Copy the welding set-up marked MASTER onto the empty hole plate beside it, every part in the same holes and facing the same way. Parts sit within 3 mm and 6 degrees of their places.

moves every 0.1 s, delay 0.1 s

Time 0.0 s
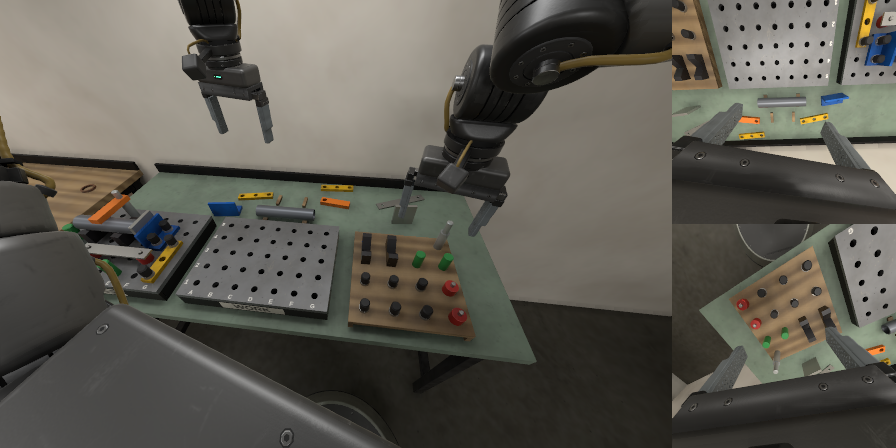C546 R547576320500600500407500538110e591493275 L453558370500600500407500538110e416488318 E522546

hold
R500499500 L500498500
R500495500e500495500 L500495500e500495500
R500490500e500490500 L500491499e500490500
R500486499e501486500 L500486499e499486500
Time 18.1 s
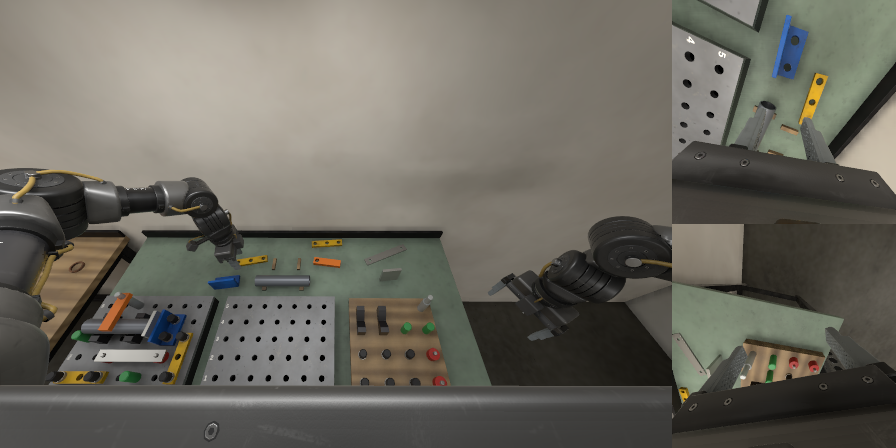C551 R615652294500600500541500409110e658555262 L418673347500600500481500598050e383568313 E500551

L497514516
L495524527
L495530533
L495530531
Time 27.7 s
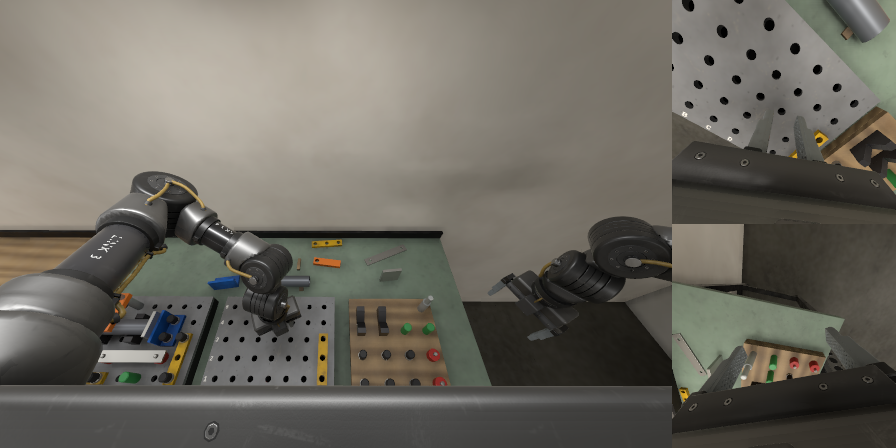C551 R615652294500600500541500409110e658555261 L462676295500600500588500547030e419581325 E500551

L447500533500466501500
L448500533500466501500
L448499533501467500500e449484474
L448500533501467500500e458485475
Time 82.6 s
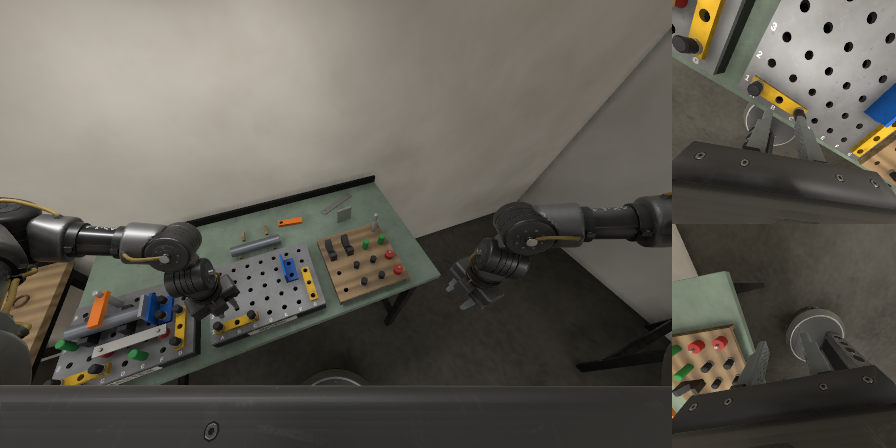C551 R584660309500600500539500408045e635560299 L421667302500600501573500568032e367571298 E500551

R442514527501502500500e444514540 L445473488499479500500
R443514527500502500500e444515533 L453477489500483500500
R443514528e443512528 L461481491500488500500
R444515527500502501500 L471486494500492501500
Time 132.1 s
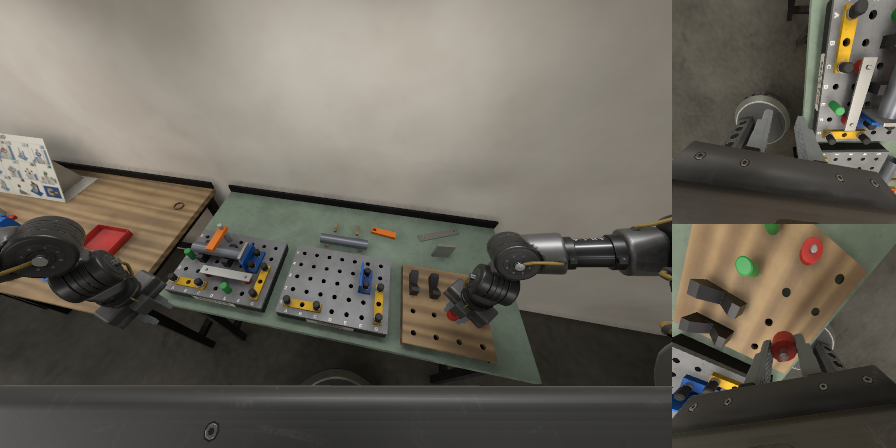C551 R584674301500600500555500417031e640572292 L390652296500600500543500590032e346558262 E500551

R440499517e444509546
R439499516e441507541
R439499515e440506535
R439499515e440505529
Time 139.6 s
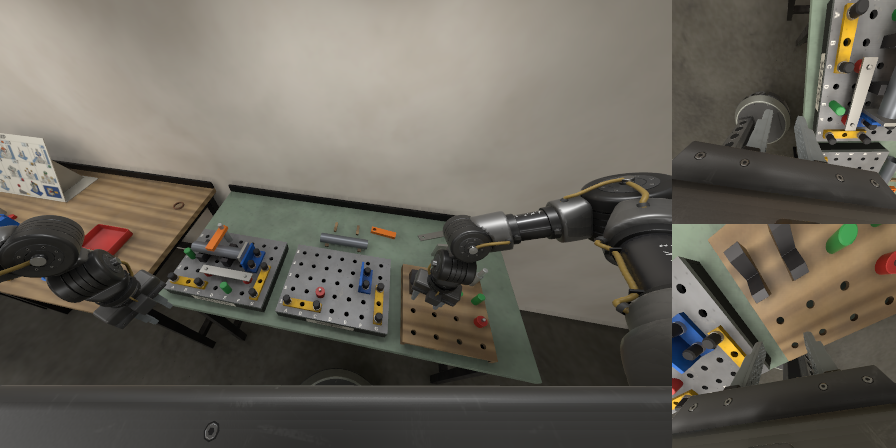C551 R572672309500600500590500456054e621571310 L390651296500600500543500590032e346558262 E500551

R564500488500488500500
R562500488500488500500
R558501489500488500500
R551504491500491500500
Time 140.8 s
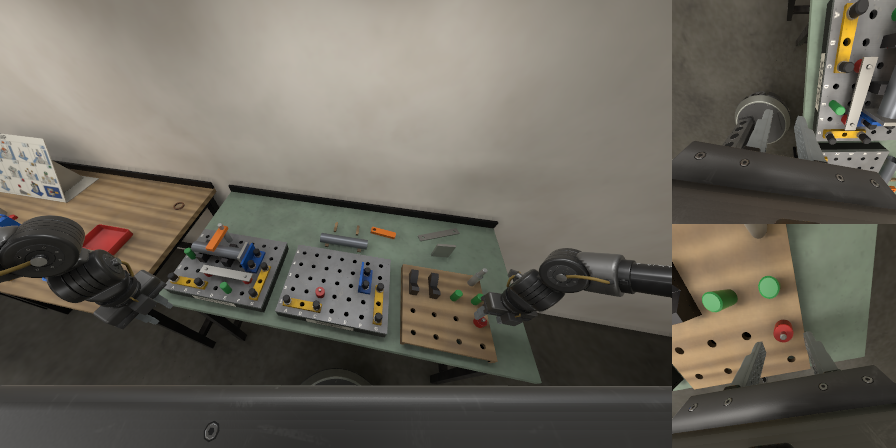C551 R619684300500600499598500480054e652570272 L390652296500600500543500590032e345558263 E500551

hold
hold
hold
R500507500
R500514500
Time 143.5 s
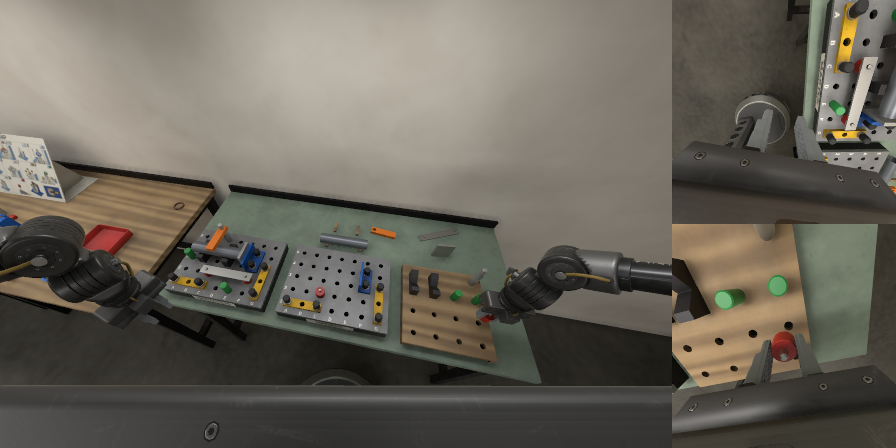C551 R615680302500600501598500480031e652569274 L390651296500600500543500590032e345558263 E500551

R444488510e473504545
R439495511e465509551
R437498511e458511552
R438499510e454511549
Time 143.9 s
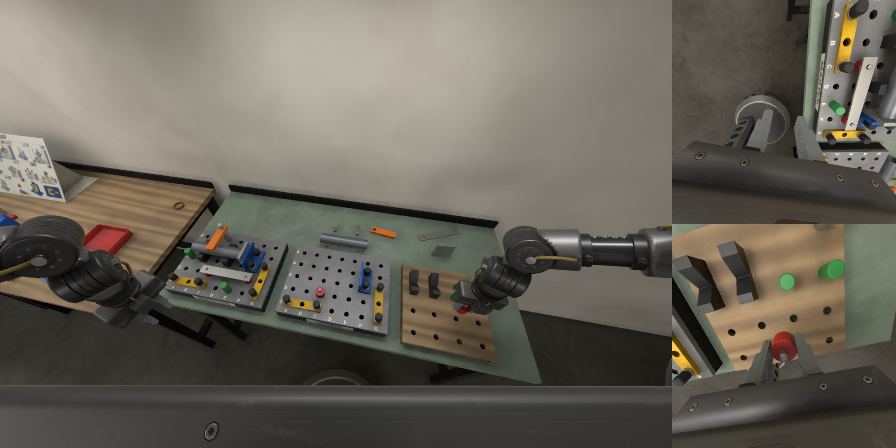C551 R593673305501600500598499480031e641570291 L390651296500600500543500590032e345558262 E500551

R438499509500499501500e447511545
R439500509e445508541
R439500510
R439499510
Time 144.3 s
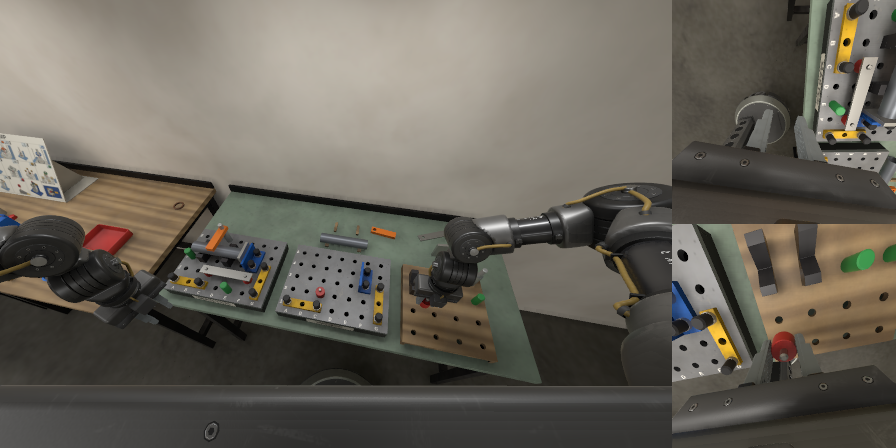C551 R566673310500600500598500481031e620574311 L390651296500600500543500590032e346558263 E500551

R439500510
R446502508
R453503507
R463506506
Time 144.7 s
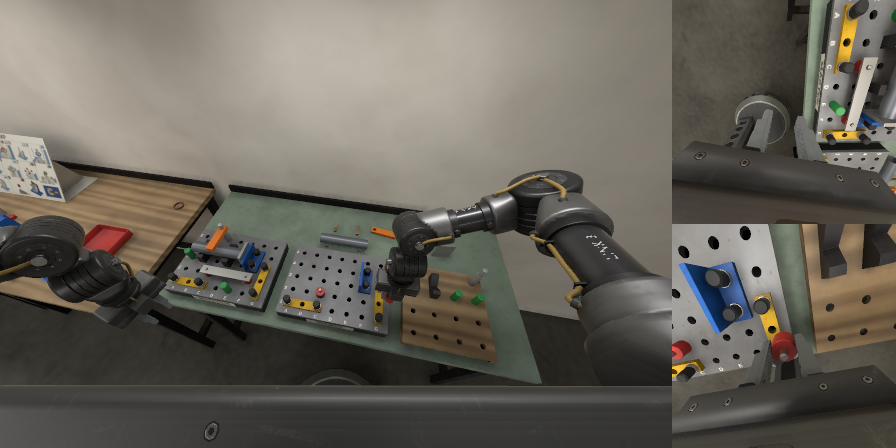C551 R541674314500600500598500481031e595578322 L390652296500600500543500590032e346558262 E500551

R472509505
R480516504
R485520503
R492518501
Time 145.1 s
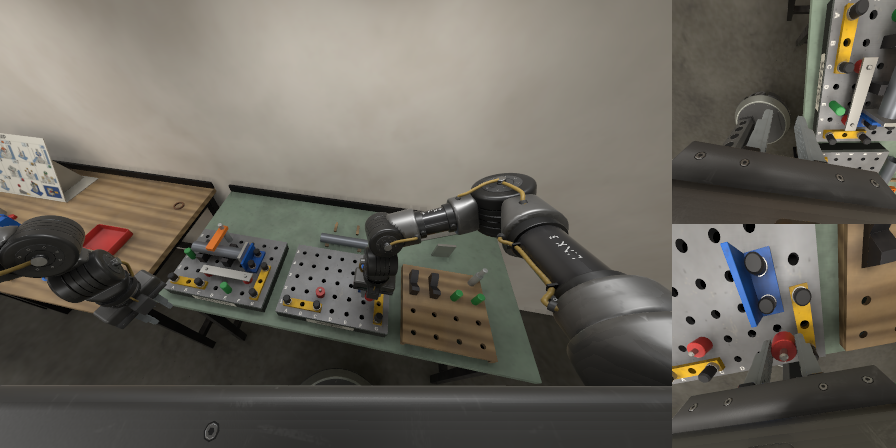C551 R528678316500600500598500481031e582582324 L390652296500600500543500590032e346558263 E500551

R497513500
R500507500
hold
hold
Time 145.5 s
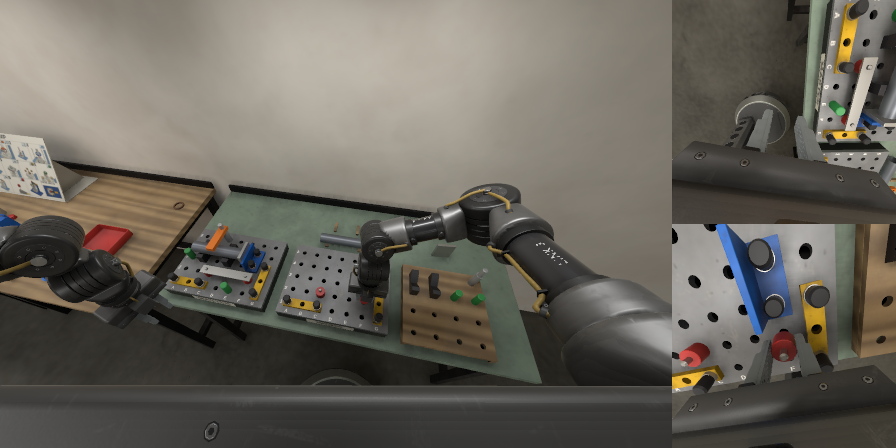C551 R525685317500600500598500481031e579587323 L390652296500600500543500590032e346558263 E500551

hold
hold
R500501500
R500503500500501500500e497501500
R500505500e497501500
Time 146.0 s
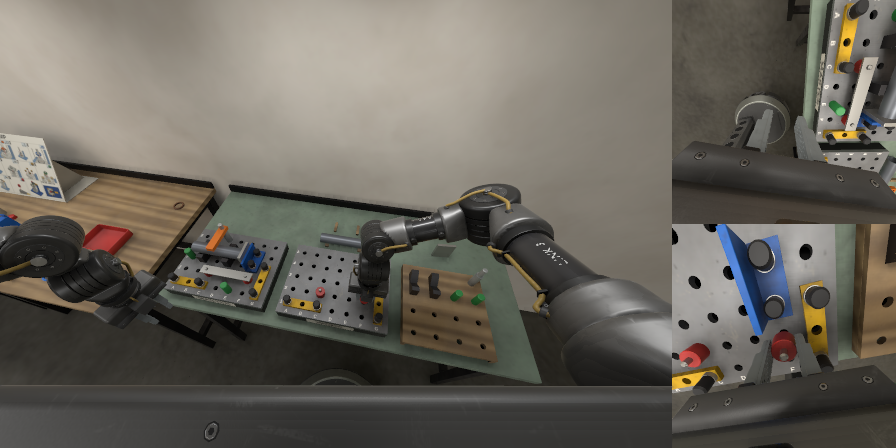C551 R525685317500600500598500481031e579587322 L390652296500600500543500590032e346558263 E500551

R500505500
R500505499
R500505499
R500505500
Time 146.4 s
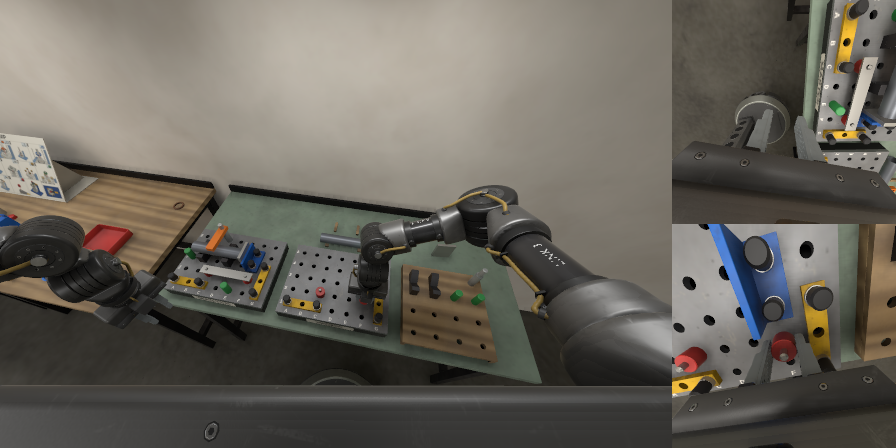C551 R525687317500600500598500480031e578588322 L390651296500600500543500590032e346558263 E500551

R500505500
R500505500
R500506500
R500505500
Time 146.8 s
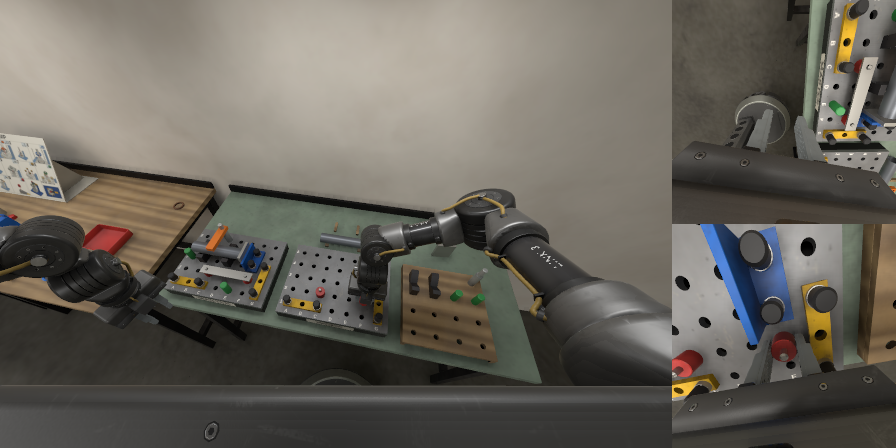C551 R525690317500600500598500480031e578590322 L390652296500600500543500590032e346558263 E500551

R500505500
R500504500
hold
hold
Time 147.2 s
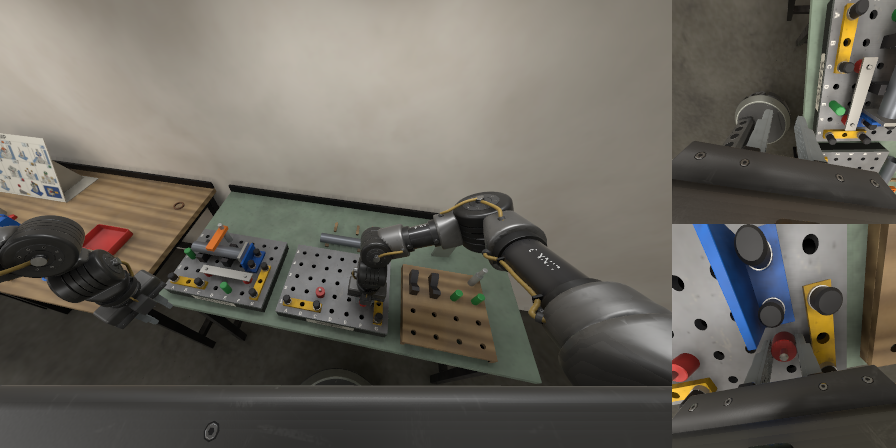C551 R525692317500600500598500480031e578591321 L390651296500600500543500590032e346558263 E500551

hold
R500500500
hold
hold
hold
R500499500
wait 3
R500500500500500500515
R500501500500500500511
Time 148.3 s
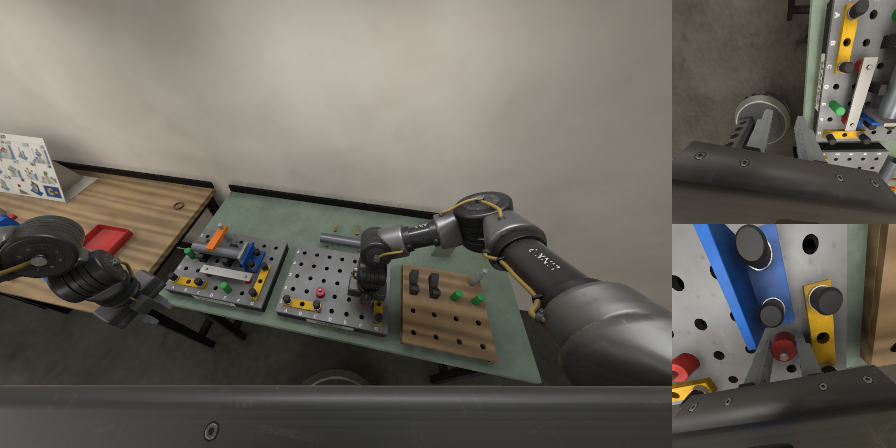C551 R525692317500600500598500480031e578591321 L390651296500600500543500590032e346558263 E500551

R500502500
hold
hold
hold
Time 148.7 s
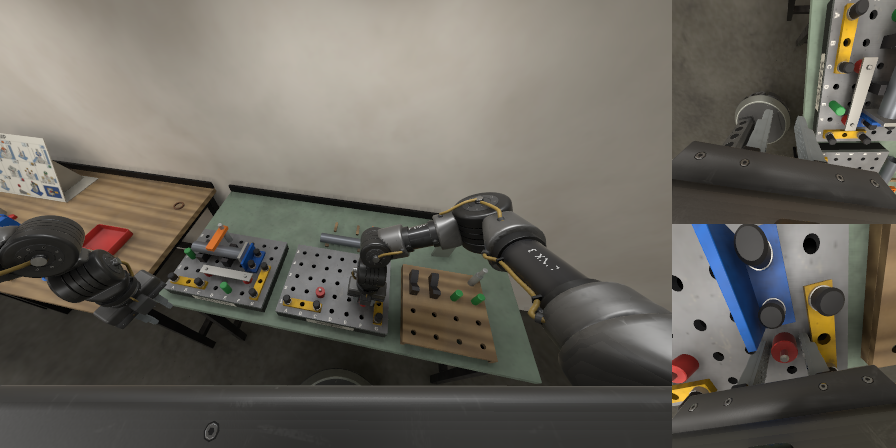C551 R525692317500600500598500480042e578591321 L390652296500600500543500590032e346558262 E500551

R501498499
R501493499
R500484500
R500471501
R503462502500500500505
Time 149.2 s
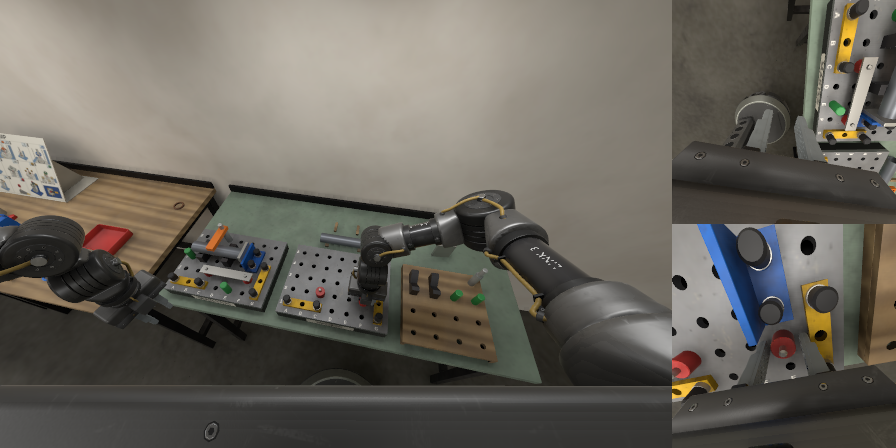C551 R525689317500600500598500480042e578589322 L390652296500600500543500590032e346558263 E500551

R511463504
R522469507
R537479513
R549488518
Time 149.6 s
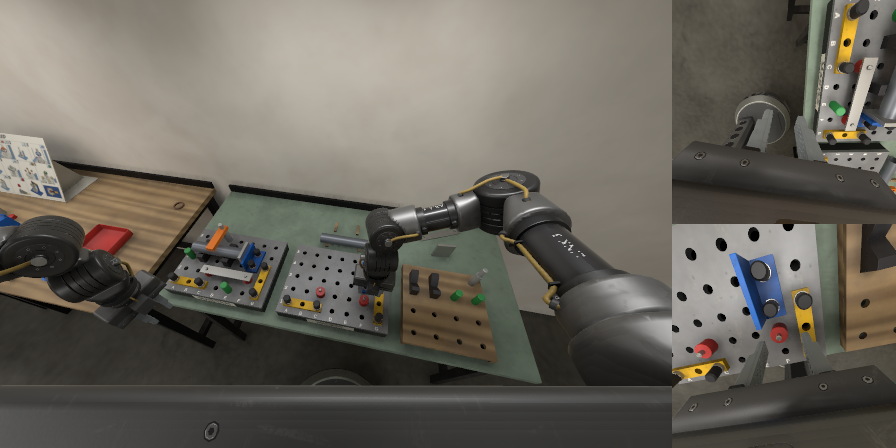C551 R530674319500600500598500480047e585579324 L390652296500600500543500590032e346558263 E500551

R554495520e548485488
R556499520e547486485
R552501519
R547504517
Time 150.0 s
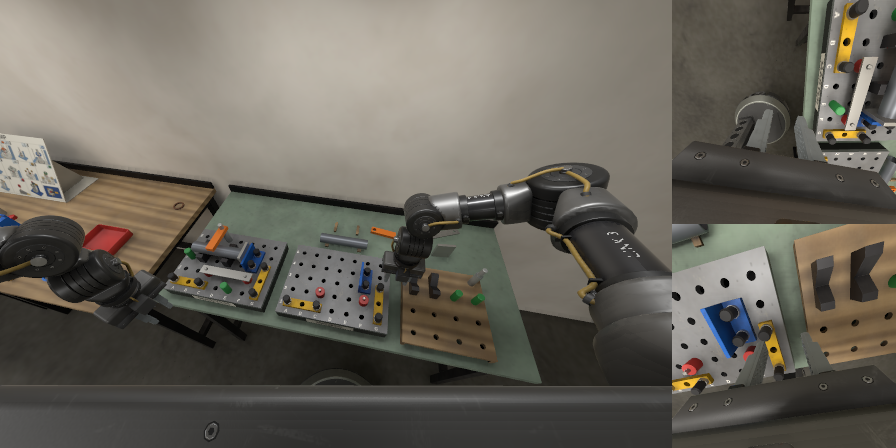C551 R552671327500600500598500480047e605572319 L390651296500600500543500590032e345558262 E500551

R539508515
R530514511
R519521507
R511525503
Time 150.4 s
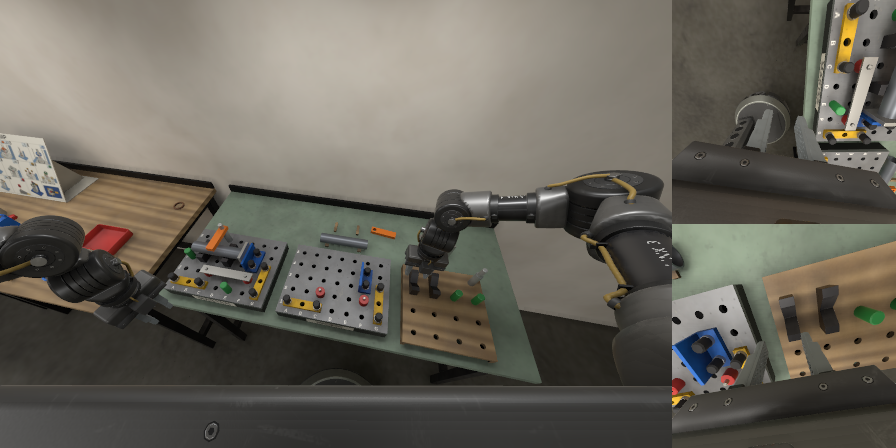C551 R569674333500600500598500480047e617572313 L390651296500600500543500590032e346558263 E500551

R504521501
R501514500
R500506500
hold
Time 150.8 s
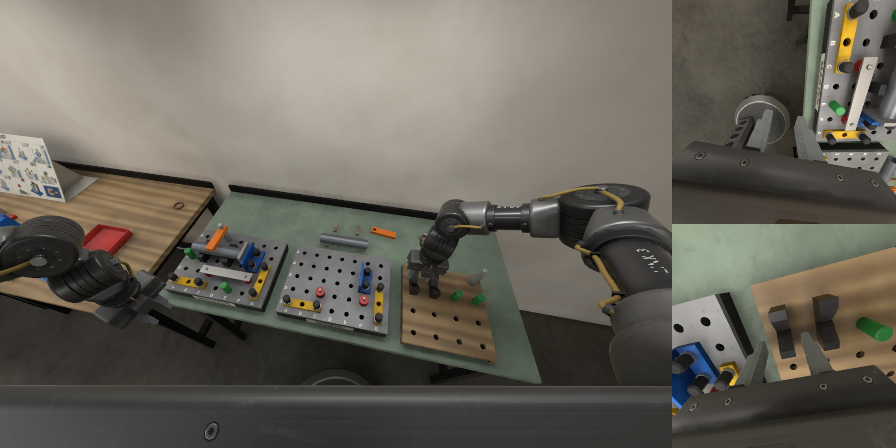C551 R572683334500600500598500480047e617577312 L390652296500600500543500590032e346558262 E500551

R500500500
hold
hold
R499501500
R499507500
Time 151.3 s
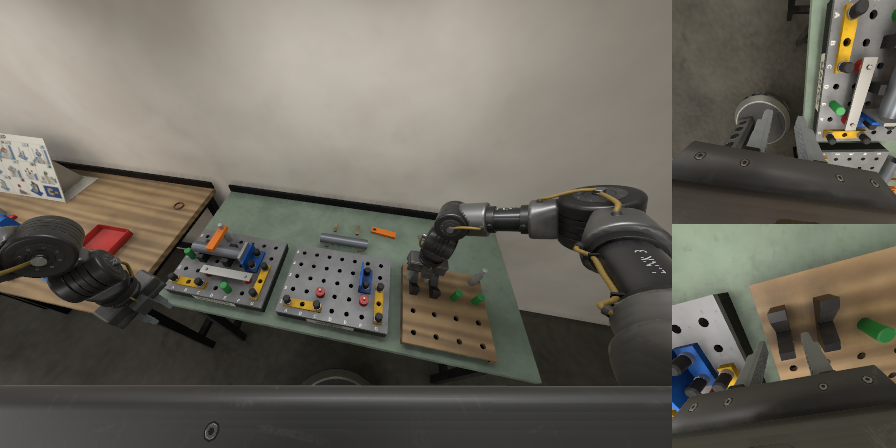C551 R572684334500600500598500480047e616578312 L390652296500600500543500590032e346558263 E500551

R500514500
R500521500
R500526501
R500522501
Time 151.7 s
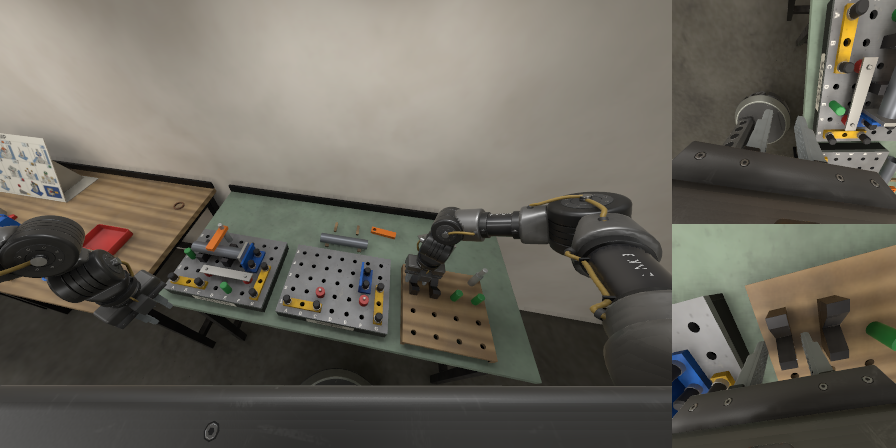C551 R572691334500600500598500480047e615582312 L390652296500600500543500590032e346558263 E500551

R500515500
R500508500
hold
hold
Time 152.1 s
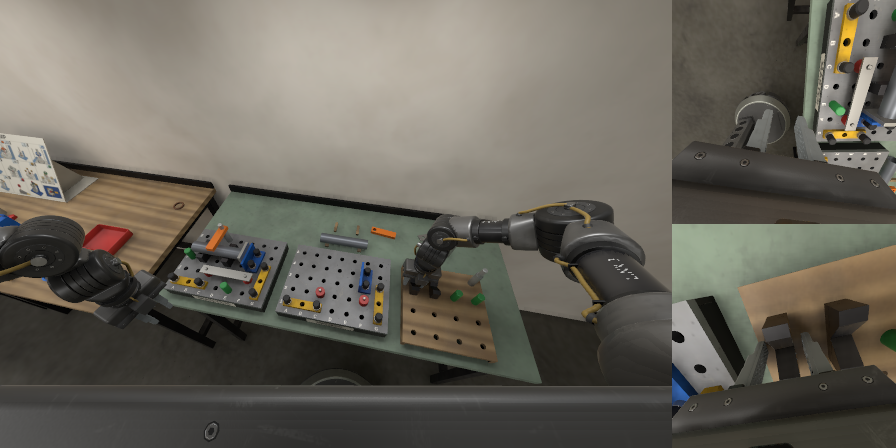C551 R572696334500600500598500480047e612586311 L390652296500600500543500590032e346558263 E500551

R500500500500500500464
hold
hold
hold
hold
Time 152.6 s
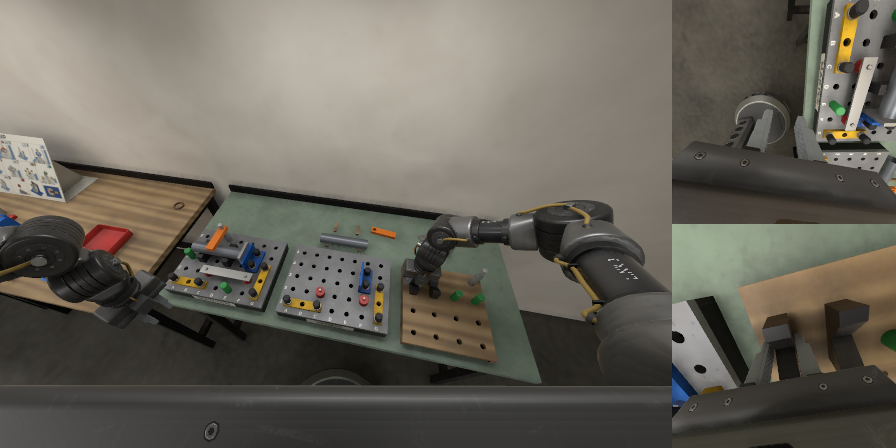C551 R572696334500600500598500480025e612586311 L390652296500600500543500590032e346558263 E500551

hold
hold
hold
R500492500e501492503
R499483500
